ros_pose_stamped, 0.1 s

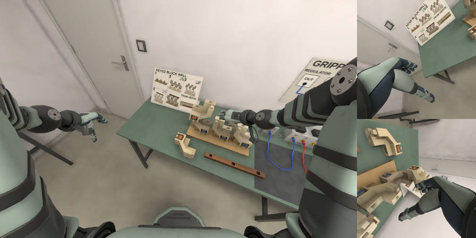R 542 -249 269, 58 -26 -77, 38 93 -3, 77, tips 13 -6 105, 18 82 106, 3 85 105, -11 85 103. L 419 334 329, 0 0 -100, -100 0 0, 79, tips 13 7 104, 17 -85 105, 3 -85 106, -11 -86 102. Base. Camera 133 2 726, 67 2 -75, 2 -100 0
right_pose: {position: {x: 0.5423, y: -0.2490, z: 0.2694}, orientation: {x: 0.176, y: 0.925, z: -0.079, w: 0.327}}
right_gripper: {position: 0.0773}
right_thumb: {thumb_x: 0.0127, thumb_y: -0.0061, thumb_z: 0.1046}
right_index: {index_x: 0.0176, index_y: 0.0824, index_z: 0.1063}
right_middle: {middle_x: 0.0034, middle_y: 0.0852, middle_z: 0.1055}
right_ring: {ring_x: -0.0107, ring_y: 0.0854, ring_z: 0.1026}
left_pose: {position: {x: 0.4192, y: 0.3337, z: 0.3295}, orientation: {x: -0.708, y: 0.707, z: -0.001, w: 0.002}}
left_gripper: {position: 0.0791}
left_thumb: {thumb_x: 0.0130, thumb_y: 0.0067, thumb_z: 0.1044}
left_index: {index_x: 0.0175, index_y: -0.0848, index_z: 0.1054}
left_middle: {middle_x: 0.0030, middle_y: -0.0852, middle_z: 0.1057}
left_ring: {ring_x: -0.0109, ring_y: -0.0859, ring_z: 0.1022}
base: {forward: 0.0000, left: 0.0000, turn_left: 0.000}

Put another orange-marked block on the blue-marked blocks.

right_pose: {position: {x: 0.5475, y: -0.2723, z: 0.2615}, orientation: {x: 0.185, y: 0.946, z: -0.061, w: 0.259}}
right_thumb: {thumb_x: 0.0127, thumb_y: -0.0053, thumb_z: 0.1047}
right_index: {index_x: 0.0178, index_y: 0.0857, index_z: 0.1057}
right_middle: {middle_x: 0.0033, middle_y: 0.0850, middle_z: 0.1055}
right_ring: {ring_x: -0.0107, ring_y: 0.0852, ring_z: 0.1026}
left_pose: {position: {x: 0.4193, y: 0.3337, z: 0.3295}, orientation: {x: -0.708, y: 0.707, z: 0.000, w: 0.002}}
left_gripper: {position: 0.0793}
left_thumb: {thumb_x: 0.0129, thumb_y: 0.0074, thumb_z: 0.1049}
left_middle: {middle_x: 0.0030, middle_y: -0.0851, middle_z: 0.1057}
left_ring: {ring_x: -0.0110, ring_y: -0.0859, ring_z: 0.1022}
base: {forward: 0.0001, left: 0.0000, turn_left: 0.000}
